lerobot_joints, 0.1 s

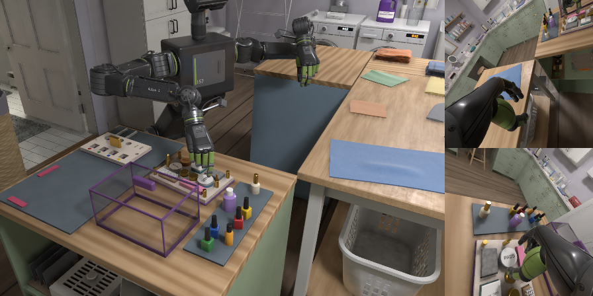R joints 106 59 -107 102 64 -67 65, 551 -315 80, 0 0 -100, 96 -26 0, 37, tips 15 11 125, 15 82 126, 7 44 74, -10 40 66, -21 39 59. L joints 77 68 -41 125 88 -90 29, 400 249 204, 1 0 -100, -91 42 -1, 32, tips 15 -23 124, 24 -70 125, 7 -70 125, -10 -41 66, -21 -39 60. Torso joints 356. Base. Camera 1352 -825 698, -70 50 -50, 58 82 1
{"right_j1.pos": 106.0, "right_j2.pos": 59.2, "right_j3.pos": -106.8, "right_j4.pos": 102.3, "right_j5.pos": 64.3, "right_j6.pos": -66.9, "right_j7.pos": 65.2, "right_grip.pos": 39, "right_thumb_x.pos": 15.3, "right_thumb_y.pos": 10.7, "right_thumb_z.pos": 124.6, "right_index_x.pos": 14.7, "right_index_y.pos": 82.4, "right_index_z.pos": 125.7, "right_middle_x.pos": 6.6, "right_middle_y.pos": 43.9, "right_middle_z.pos": 74.0, "right_ring_x.pos": -10.2, "right_ring_y.pos": 40.1, "right_ring_z.pos": 65.9, "right_little_x.pos": -21.3, "right_little_y.pos": 38.8, "right_little_z.pos": 59.4, "left_j1.pos": 76.7, "left_j2.pos": 68.4, "left_j3.pos": -41.3, "left_j4.pos": 125.0, "left_j5.pos": 88.0, "left_j6.pos": -89.9, "left_j7.pos": 28.9, "left_grip.pos": 33, "left_thumb_x.pos": 15.3, "left_thumb_y.pos": -23.3, "left_thumb_z.pos": 123.9, "left_index_x.pos": 24.1, "left_index_y.pos": -70.4, "left_index_z.pos": 125.2, "left_middle_x.pos": 6.6, "left_middle_y.pos": -70.4, "left_middle_z.pos": 125.2, "left_ring_x.pos": -10.4, "left_ring_y.pos": -40.6, "left_ring_z.pos": 66.3, "left_little_x.pos": -21.5, "left_little_y.pos": -38.7, "left_little_z.pos": 60.0, "t1.pos": 355.6, "forward.pos": 0.0, "left.pos": 0.0, "turn_left.pos": 0.0}

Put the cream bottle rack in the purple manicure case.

{"right_j1.pos": 107.7, "right_j2.pos": 59.0, "right_j3.pos": -105.4, "right_j4.pos": 101.9, "right_j5.pos": 66.4, "right_j6.pos": -69.1, "right_j7.pos": 63.5, "right_grip.pos": 39, "right_thumb_x.pos": 15.4, "right_thumb_y.pos": 10.8, "right_thumb_z.pos": 124.6, "right_index_x.pos": 14.9, "right_index_y.pos": 82.8, "right_index_z.pos": 125.7, "right_middle_x.pos": 6.6, "right_middle_y.pos": 43.7, "right_middle_z.pos": 73.7, "right_ring_x.pos": -10.2, "right_ring_y.pos": 40.3, "right_ring_z.pos": 65.7, "right_little_x.pos": -21.1, "right_little_y.pos": 38.9, "right_little_z.pos": 59.0, "left_j1.pos": 76.7, "left_j2.pos": 68.4, "left_j3.pos": -41.4, "left_j4.pos": 125.0, "left_j5.pos": 88.0, "left_j6.pos": -89.9, "left_j7.pos": 28.9, "left_grip.pos": 34, "left_thumb_x.pos": 15.4, "left_thumb_y.pos": -23.2, "left_thumb_z.pos": 123.8, "left_index_x.pos": 24.0, "left_index_y.pos": -69.8, "left_index_z.pos": 125.1, "left_middle_x.pos": 6.5, "left_middle_y.pos": -69.6, "left_middle_z.pos": 125.2, "left_ring_x.pos": -10.4, "left_ring_y.pos": -40.7, "left_ring_z.pos": 65.9, "left_little_x.pos": -21.3, "left_little_y.pos": -38.7, "left_little_z.pos": 60.0, "t1.pos": 355.5, "forward.pos": 0.0, "left.pos": 0.0, "turn_left.pos": 0.0}
